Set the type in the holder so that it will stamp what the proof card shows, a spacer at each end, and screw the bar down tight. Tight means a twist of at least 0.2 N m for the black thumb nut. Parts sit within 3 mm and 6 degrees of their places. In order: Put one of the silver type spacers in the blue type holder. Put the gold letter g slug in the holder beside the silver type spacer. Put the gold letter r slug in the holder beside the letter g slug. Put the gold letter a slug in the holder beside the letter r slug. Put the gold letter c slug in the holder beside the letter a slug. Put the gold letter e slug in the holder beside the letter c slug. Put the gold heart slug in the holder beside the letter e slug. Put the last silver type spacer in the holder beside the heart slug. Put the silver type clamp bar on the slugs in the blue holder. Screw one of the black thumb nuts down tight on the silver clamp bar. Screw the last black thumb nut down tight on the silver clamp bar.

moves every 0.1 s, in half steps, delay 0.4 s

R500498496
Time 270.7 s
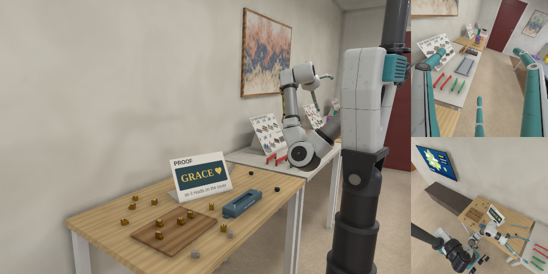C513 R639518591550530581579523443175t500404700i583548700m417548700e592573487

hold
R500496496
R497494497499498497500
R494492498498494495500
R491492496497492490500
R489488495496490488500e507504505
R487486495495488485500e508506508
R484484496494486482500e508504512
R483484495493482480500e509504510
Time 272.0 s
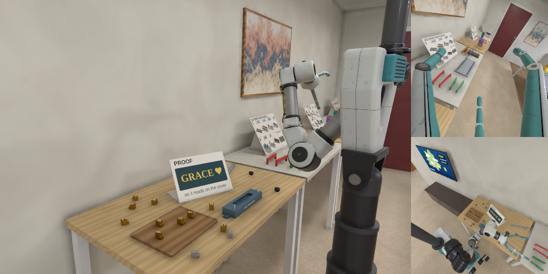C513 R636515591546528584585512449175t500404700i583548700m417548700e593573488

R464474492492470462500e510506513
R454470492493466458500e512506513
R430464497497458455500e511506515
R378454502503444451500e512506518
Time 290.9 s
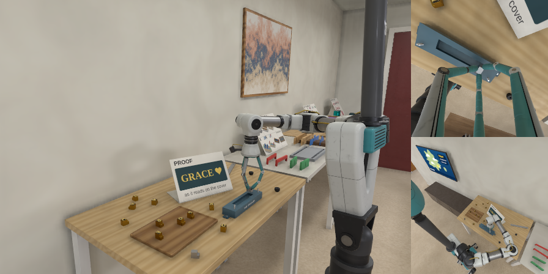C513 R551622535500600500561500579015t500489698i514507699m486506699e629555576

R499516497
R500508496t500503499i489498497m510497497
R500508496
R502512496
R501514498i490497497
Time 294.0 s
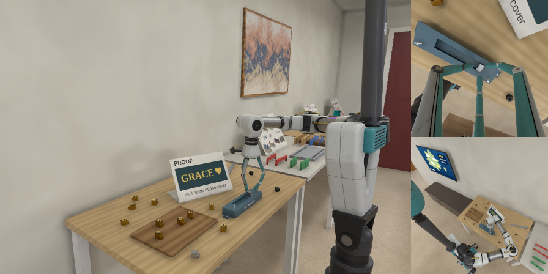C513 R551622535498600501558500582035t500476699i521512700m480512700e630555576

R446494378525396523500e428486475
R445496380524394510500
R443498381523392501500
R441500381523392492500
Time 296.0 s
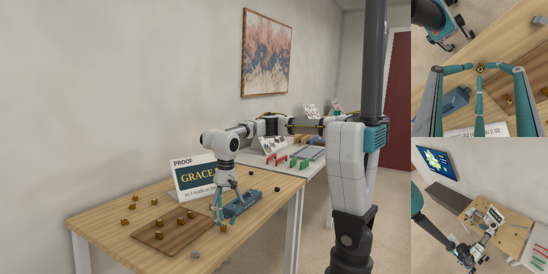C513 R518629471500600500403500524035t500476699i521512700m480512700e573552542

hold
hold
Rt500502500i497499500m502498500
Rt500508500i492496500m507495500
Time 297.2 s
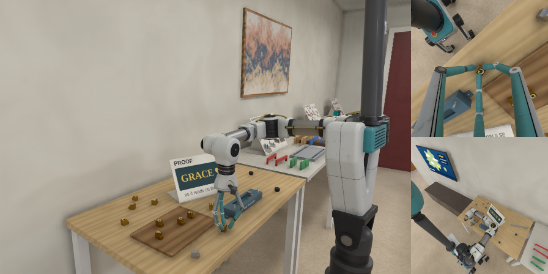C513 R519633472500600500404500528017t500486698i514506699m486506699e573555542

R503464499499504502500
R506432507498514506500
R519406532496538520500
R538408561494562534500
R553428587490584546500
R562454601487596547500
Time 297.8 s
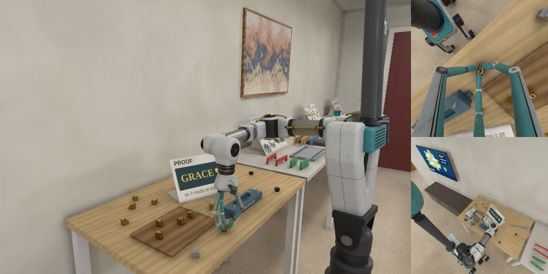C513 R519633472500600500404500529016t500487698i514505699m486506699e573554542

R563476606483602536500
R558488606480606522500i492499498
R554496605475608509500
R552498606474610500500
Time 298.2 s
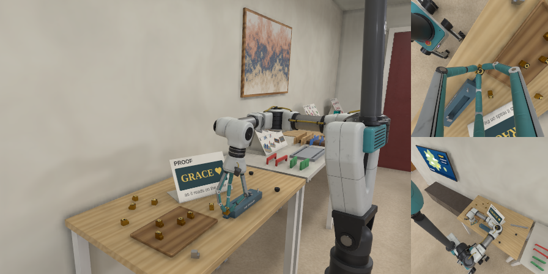C513 R523618480483599500418486556016t500487698i514505699m486506699e584547554

R548498609475610488500
R546500610476606475500
R544504613476600464500
R543512611476590458500i492498498
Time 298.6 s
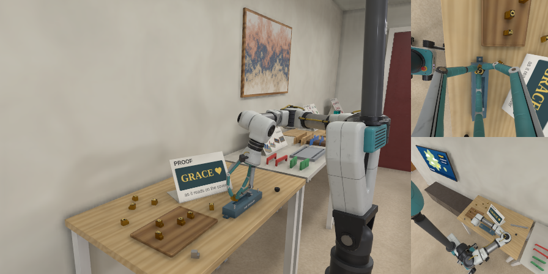C513 R532615499468595504467485593016t500487698i514506699m486505699e605548568

R537526593482572465500
R528538568488552476500i492498497
R517532537496530488500
R508518516
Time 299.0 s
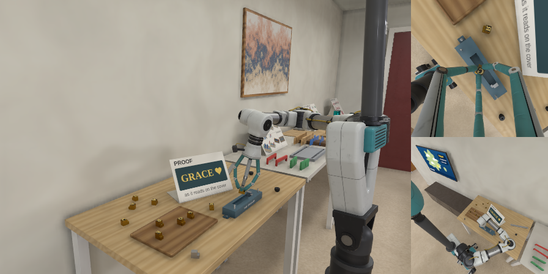C513 R541616518482598506528499596016t500487698i514506699m486505699e618551574

hold
hold
hold
Ri493498498m508499498
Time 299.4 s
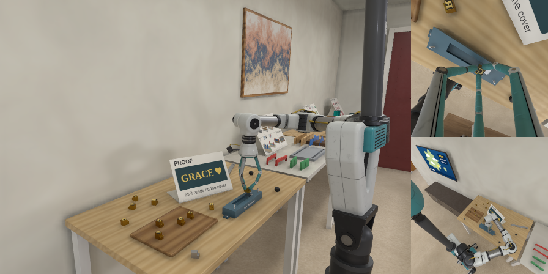C513 R547621531500600500559500581016t500487698i514505699m486505699e624554575

hold
hold
R500496496
hold
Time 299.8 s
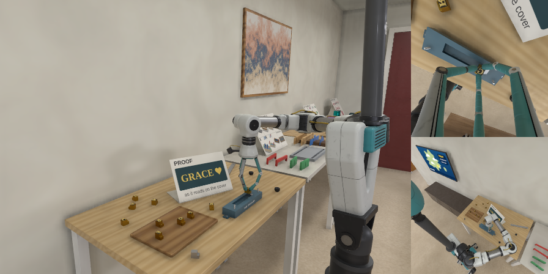C513 R548622532500600500561500580016t500487698i514505699m486505699e624554575

hold
R501510498497504501500
R500522500495508502500
R502524501495508502500
R503516499
R501508498499502502500
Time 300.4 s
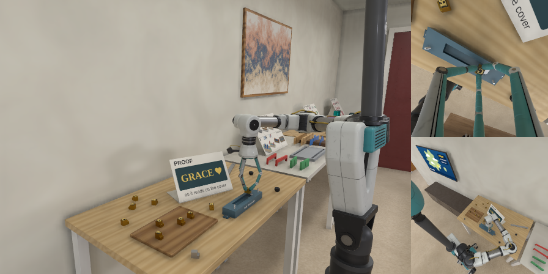C513 R548622531500600500561500580016t500487698i514505699m486506699e624554575

R500506496
R499510497
R501512498
R504510502i492498498
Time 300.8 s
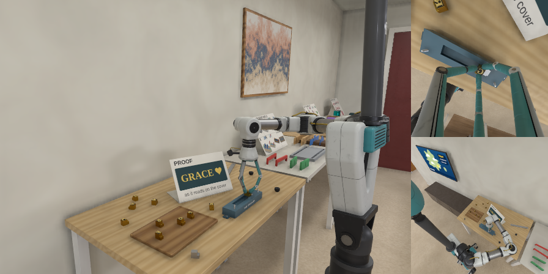C513 R548625532499600498563502577016t500487698i514505699m486506699e626557575

R507504505
Rm508498498
hold
hold
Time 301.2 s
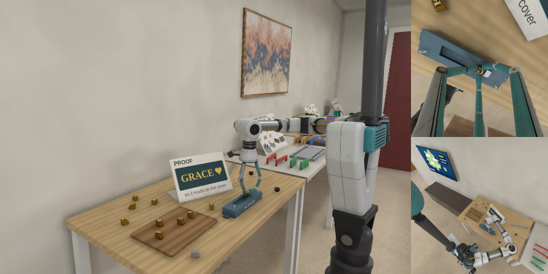C513 R548627531498600498564503577016t500487698i514505699m486506699e627558575

hold
Ri496499499m504499499
R501496498t500499500i499500500m500499500
R499494497i501501500m499501500
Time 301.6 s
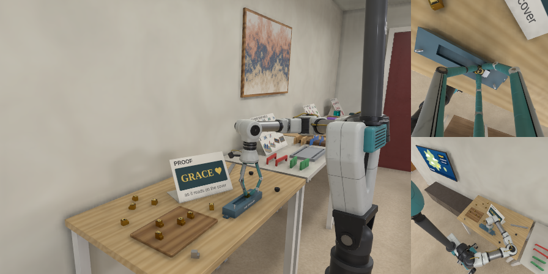C513 R549628532498600498564503577016t500487698i514505699m486505699e628558576

Rt500498500i501501500m499501500
R499490497t500498500i502501500m498502500
R501486498t500497500i502501500m498502500
R501476498t500494501i505504500m496504500
R502472496t500493501i504504500m496504500
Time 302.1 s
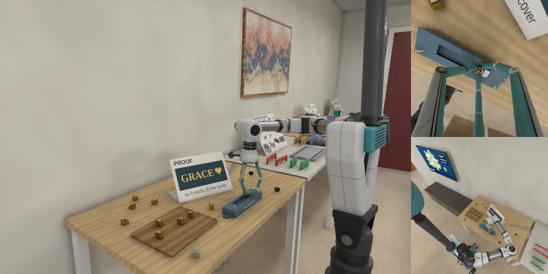C513 R549628533498600498564503577018t500486698i515506699m485506699e628558576

R500476496i503504500
Rt500497501m499502500
hold
hold
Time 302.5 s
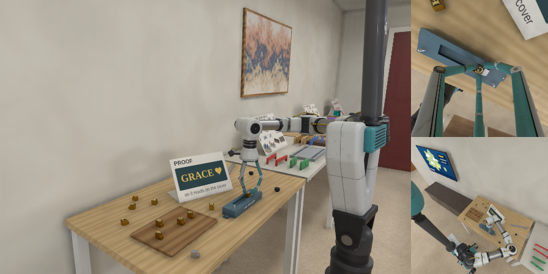C513 R549626533498600498564503577028t500481698i519509699m481509699e628557576

R481474488504510506500
R460454477508522516500
R424448460511540531500
R395462446509554541500
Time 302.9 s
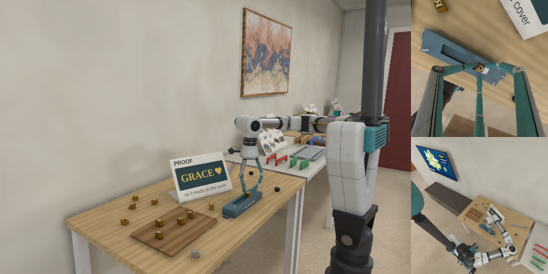C513 R549623532498600498564503577035t500476699i521511699m480512699e628556576

R370480438501566535500
R359496438491572518500
R357518443482572491500
R365540449480566470500
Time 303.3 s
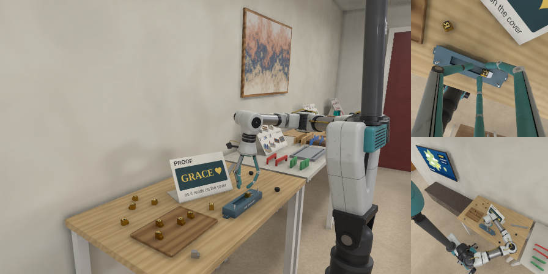C513 R540617529488599503574507567035t500476699i521511699m480512699e624553575

R399562461484550465500
R437570474490534472500
R475554488495518485500
R493528495
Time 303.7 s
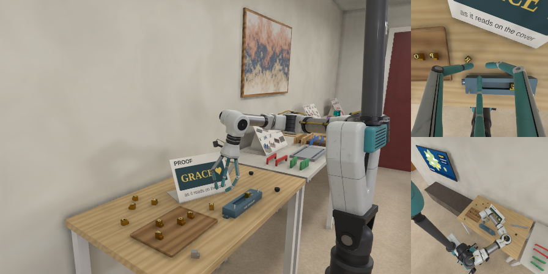C513 R516618520484599505594514532035t500476699i521511699m480512699e605555568

hold
R501500498
hold
hold
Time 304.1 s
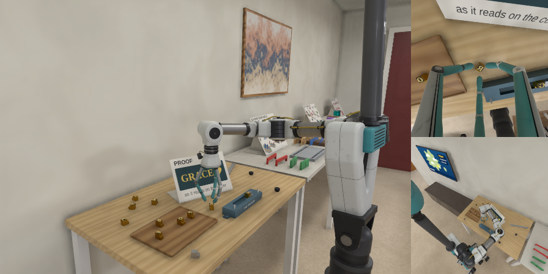C513 R507628515500600500599500512035t500476699i521511699m480512699e587559555

R499506497500502500500
R498516495
R496524494500504500500
R496524494
R497516497
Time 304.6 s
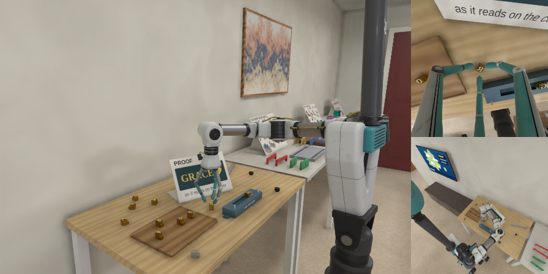C513 R507629516500600500599500512035t500476699i521511699m480512699e587560555

hold
hold
Rt500503500i498499500m502499500
Rt500508500i493496500m507496500
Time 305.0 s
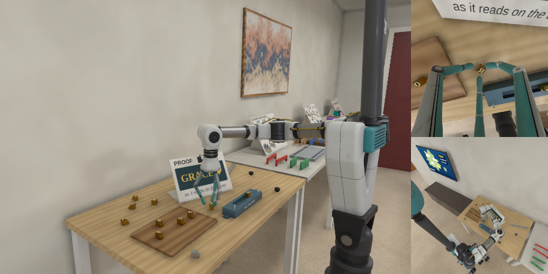C513 R506632515500600500599500510035t500476699i521511699m480512699e586562554

Rt500501500i498500500m501499500
Rt500505498i493496498m507496498
Rt500502500i498499500m501499500
Rt500504501i497498501m503498501
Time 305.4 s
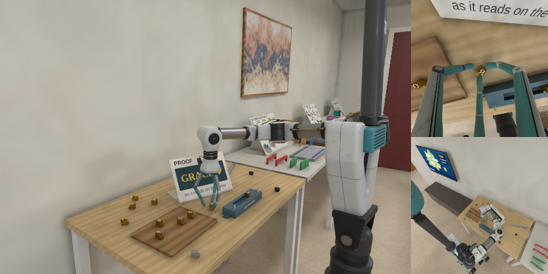C513 R506633515500600500599500510032t500478699i520511699m481511699e586562554

Rt500502501i502502501m498502501
Rt500501499i498499499m502499499
Rt500504498i492496497m507496497
Rt500506498i489494497m511494497
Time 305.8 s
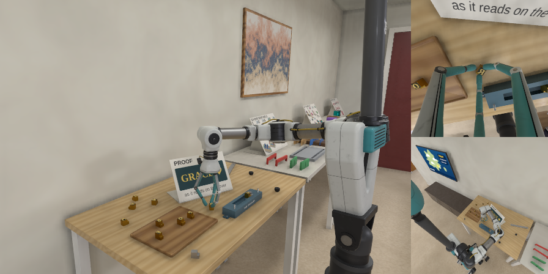C513 R506633515500600500599500510021t500484699i515508699m485508699e586562554

hold
hold
hold
hold
hold
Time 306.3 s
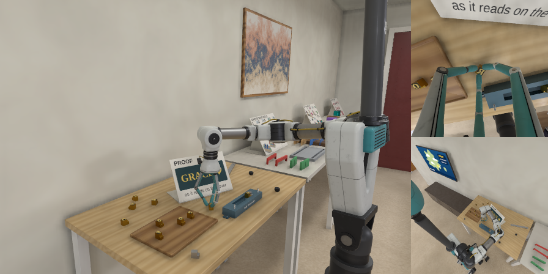C513 R506633515500600500599500510015t500489698i514506699m486506699e586562554

hold
R501498498
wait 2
R503466497502498501500
R511432500502490505500i490498497
R544410509509472521500
R583412519516450535500
R619434532519430532500
R638460537519418517500
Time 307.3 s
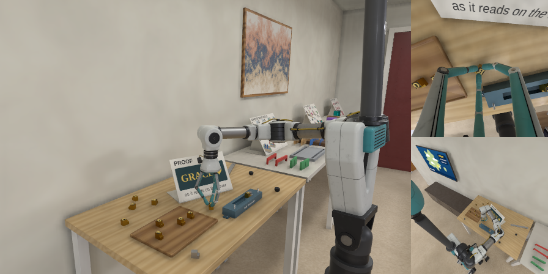C513 R506631515499600500599501511015t500489698i514505699m486506699e586562554

R639484542511416489500
R630502541501420466500
R605518534494436461500
R576532525494454467500
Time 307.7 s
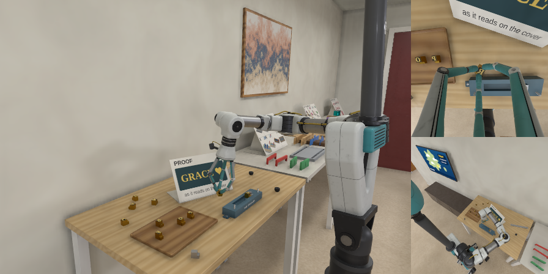C513 R519618520482598506591515540014t500489698i513506699m486506699e601555565

R547530513495474481500m510498497
hold
hold
R501500498501500498500
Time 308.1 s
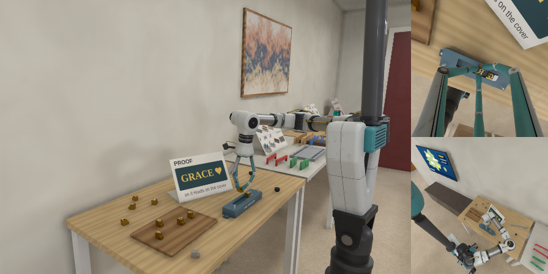C513 R540618526494600502567503574014t500489698i513506699m486506699e617553573

hold
hold
R499508497501502498500
R499516497500502496500
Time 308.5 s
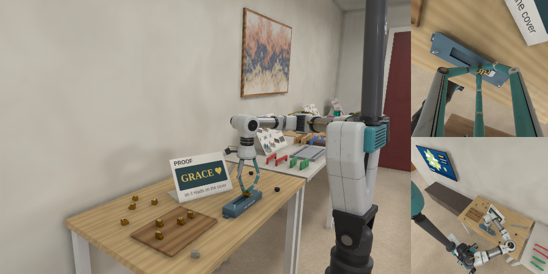C513 R545622528499600500561501580014t500489698i513506699m486506699e620555574

R499520497
R499514497
R499508497
R500506496
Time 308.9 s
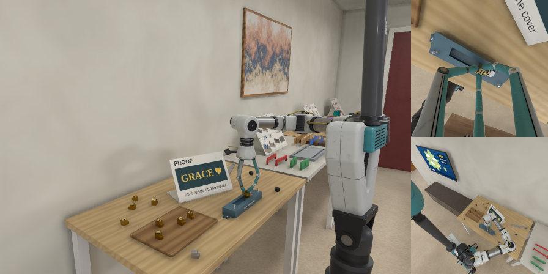C513 R545623528500600500561500579014t500489698i514506699m486506699e620555574

R500512496
R501516498
R504514502
R505506504t500501500m510497497
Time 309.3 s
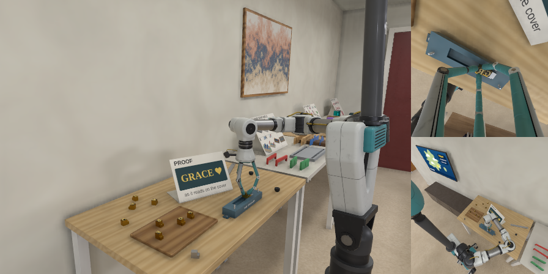C513 R545625528502600500561499579014t500489698i514506699m486506699e619556573

R505500504
hold
hold
hold
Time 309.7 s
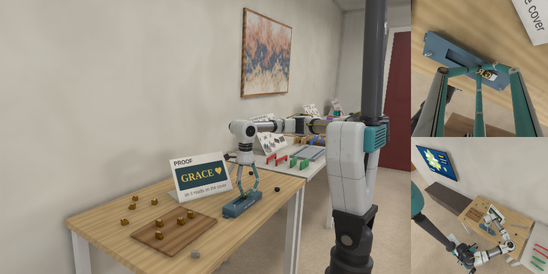C513 R545628528502600500561499579014t500489698i514506699m486506699e620558573

Ri493499498m508498498
R501496498t500501500i497499499m503499499
Rt500499500i501500500m499500500
R501494498t500499500i501501500m499501500
R501490498t500498500i501502500m499501500
R499486497t500497500i502502500m498502500
R500478496t500493500i504503500m496503500
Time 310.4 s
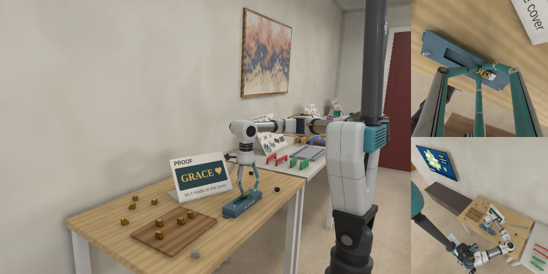C513 R545628529502600500561499579016t500489698i514505699m485506699e620558574

R500472496t500492501i505504500m495504500
R500476496t500493501
Ri502502500m499502500
Rt500498500
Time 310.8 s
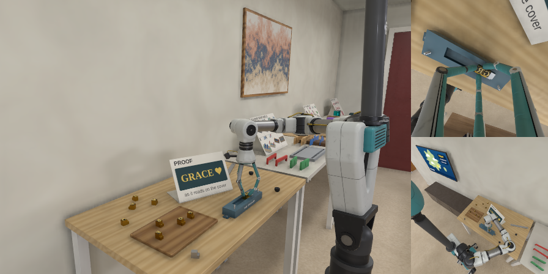C513 R546627529502600500561499579021t500485698i516507699m483507699e621557574

Ri500501500m500501500
hold
hold
R497478518508510516500
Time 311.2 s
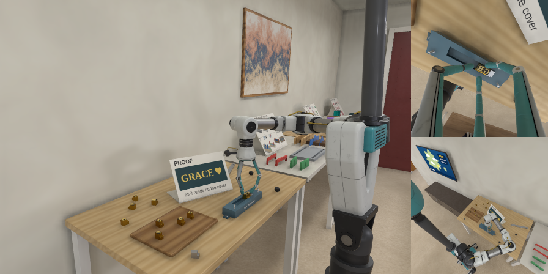C513 R546624528502600500561499579034t500477699i521511699m479511699e620556574

R492460540517522533500
R487444568519540543500
R483446584517552544500
R479452589512550539500
R479462578509540532500
R486474550505524519500
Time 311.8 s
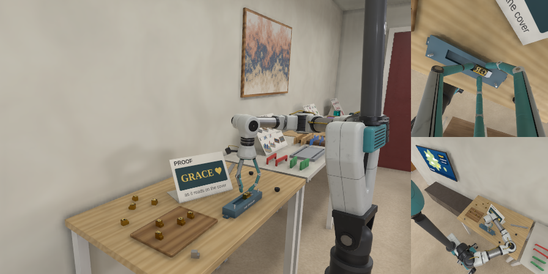C513 R544621532494600504565501576035t500476699i521512699m479512699e624554575

hold
R496494505
hold
hold
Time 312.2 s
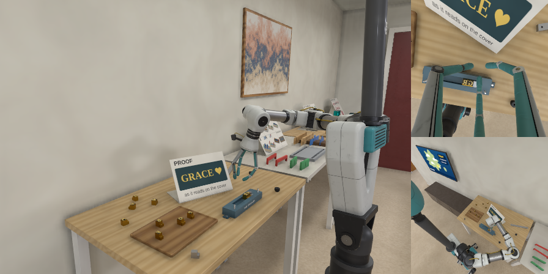C513 R540613547474595516582513556035t500476699i521512699m479512699e636551577

hold
B501501503
B503505513
B506510527
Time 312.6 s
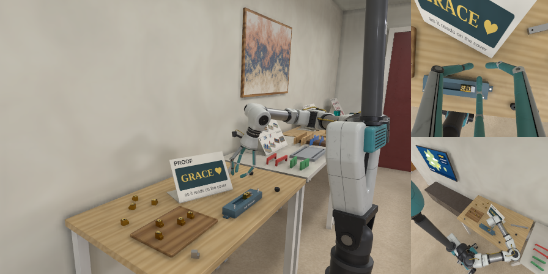C513 R539611550472594518584515552035t500476699i521512699m479512699e637551578

B508516541
B511521554
B513525563
B514527570
B515529573
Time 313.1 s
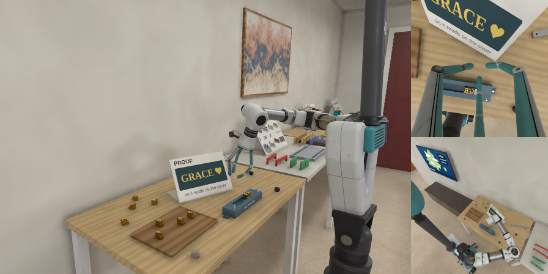C513 R533611547470594517582516555035t500476699i521512699m479512699e629551578

B515529574
B514527572
B513525566
B511522557
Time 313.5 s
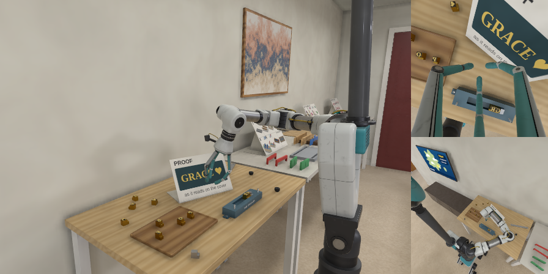C513 R503611525468594511571515569035t500476699i521512699m479512699e592551573

B509517546
B507512534
B504507519
hold
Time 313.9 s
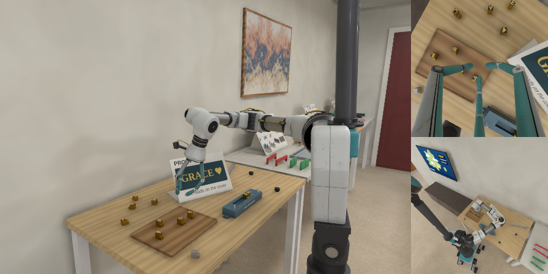C513 R475611494467594505554515582035t500476699i521512699m479512699e553551561

hold
hold
hold
hold
